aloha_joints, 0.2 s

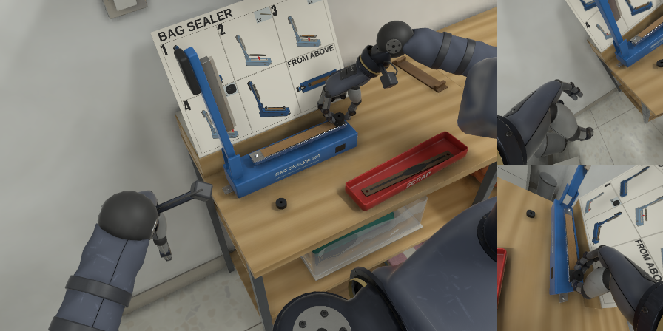R joints 72 42 -66 92 86 -66 -15, 580 -129 90, 0 0 -100, 50 86 0, 20, tips 15 31 124, 24 66 125, 7 66 125, -10 40 59, -21 40 53. L joints 91 96 -73 136 79 -75 42, 398 357 184, 0 0 -100, -100 0 0, 70, tips 15 -5 124, 24 -89 125, 7 -89 125, -10 -40 66, -21 -39 60. Torso joints 579. Base. Camera -74 310 810, 64 -19 -74, -41 -90 -12
[1.588, 1.676, -1.266, 2.367, 1.383, -1.304, 0.725, 0.72, 0.015, -0.005, 0.124, 0.024, -0.089, 0.125, 0.007, -0.089, 0.125, -0.010, -0.040, 0.066, -0.021, -0.039, 0.060, 1.251, 0.734, -1.152, 1.614, 1.495, -1.152, -0.254, 0.21, 0.015, 0.031, 0.124, 0.024, 0.066, 0.125, 0.007, 0.066, 0.125, -0.010, 0.040, 0.059, -0.021, 0.040, 0.053, 0.579, 0.000, 0.000, 0.000]

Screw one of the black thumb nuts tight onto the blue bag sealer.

[1.588, 1.676, -1.265, 2.367, 1.383, -1.305, 0.725, 0.73, 0.015, -0.005, 0.124, 0.024, -0.088, 0.125, 0.007, -0.089, 0.125, -0.010, -0.040, 0.066, -0.021, -0.039, 0.059, 1.245, 0.754, -1.177, 1.771, 1.166, -1.166, 0.336, 0.05, 0.016, 0.039, 0.122, 0.023, 0.062, 0.124, 0.007, 0.062, 0.124, -0.010, 0.041, 0.058, -0.021, 0.041, 0.052, 0.579, 0.000, 0.000, -0.001]
